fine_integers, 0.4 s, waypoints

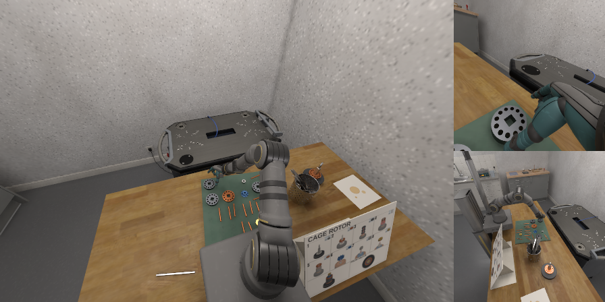R 541 59 69, -10 47 -88, 97 25 2, 61, tips 13 -10 103, 13 89 104, 5 36 62. Base. Camera 17 134 817, 67 -21 -71, -30 -95 0
54103,5852,6890,-16653,-21605,-4515,6050,1268,-1031,10302,1280,8949,10364,513,3609,6240,0,0,0

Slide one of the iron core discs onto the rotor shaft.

53472,8294,3326,-16654,-21597,-4509,6083,1272,-1040,10300,1279,8991,10391,503,3681,6288,31,-3,0
